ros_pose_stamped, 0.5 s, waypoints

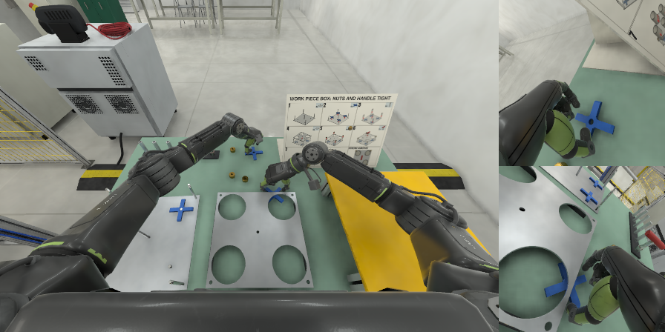R 429 -96 21, -1 1 -100, 0 100 1, 42, tips 15 8 121, 15 86 122, 6 44 74, -10 40 66, -21 39 60. L 641 -22 31, -1 -1 -100, -79 62 0, 23, tips 16 -21 107, 17 -73 107, 6 -44 74, -10 -40 66, -21 -39 59. Base. Head 0 52. Camera 100 -1 590, 62 0 -79, 0 -100 0
right_pose: {position: {x: 0.4291, y: -0.0959, z: 0.0213}, orientation: {x: 0.000, y: -1.000, z: -0.007, w: 0.006}}
right_gripper: {position: 0.0418}
right_thumb: {thumb_x: 0.0152, thumb_y: 0.0080, thumb_z: 0.1213}
right_index: {index_x: 0.0149, index_y: 0.0856, index_z: 0.1221}
right_middle: {middle_x: 0.0061, middle_y: 0.0440, middle_z: 0.0741}
right_ring: {ring_x: -0.0097, ring_y: 0.0401, ring_z: 0.0662}
right_little: {little_x: -0.0208, little_y: 0.0392, little_z: 0.0596}
left_pose: {position: {x: 0.6409, y: -0.0221, z: 0.0315}, orientation: {x: 0.437, y: -0.899, z: 0.005, w: 0.007}}
left_gripper: {position: 0.0226}
left_thumb: {thumb_x: 0.0164, thumb_y: -0.0208, thumb_z: 0.1066}
left_index: {index_x: 0.0165, index_y: -0.0730, index_z: 0.1074}
left_middle: {middle_x: 0.0064, middle_y: -0.0437, middle_z: 0.0743}
left_ring: {ring_x: -0.0098, ring_y: -0.0403, ring_z: 0.0661}
left_little: {little_x: -0.0211, little_y: -0.0394, little_z: 0.0591}
base: {forward: 0.0000, left: 0.0000, turn_left: 0.000}
head: {pan: -0.001, tilt: 0.902}

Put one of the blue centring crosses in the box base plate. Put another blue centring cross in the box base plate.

right_pose: {position: {x: 0.4291, y: -0.0951, z: 0.0128}, orientation: {x: 0.000, y: -1.000, z: -0.007, w: 0.005}}
right_gripper: {position: 0.0386}
right_thumb: {thumb_x: 0.0148, thumb_y: 0.0104, thumb_z: 0.1160}
right_index: {index_x: 0.0150, index_y: 0.0834, index_z: 0.1169}
right_middle: {middle_x: 0.0061, middle_y: 0.0435, middle_z: 0.0745}
right_ring: {ring_x: -0.0107, ring_y: 0.0401, ring_z: 0.0662}
right_little: {little_x: -0.0210, little_y: 0.0390, little_z: 0.0598}
left_pose: {position: {x: 0.6409, y: -0.0223, z: 0.0316}, orientation: {x: 0.437, y: -0.899, z: 0.005, w: 0.006}}
left_gripper: {position: 0.0231}
left_thumb: {thumb_x: 0.0163, thumb_y: -0.0203, thumb_z: 0.1066}
left_index: {index_x: 0.0162, index_y: -0.0730, index_z: 0.1073}
left_middle: {middle_x: 0.0064, middle_y: -0.0435, middle_z: 0.0741}
left_ring: {ring_x: -0.0099, ring_y: -0.0403, ring_z: 0.0654}
left_little: {little_x: -0.0208, little_y: -0.0395, little_z: 0.0593}
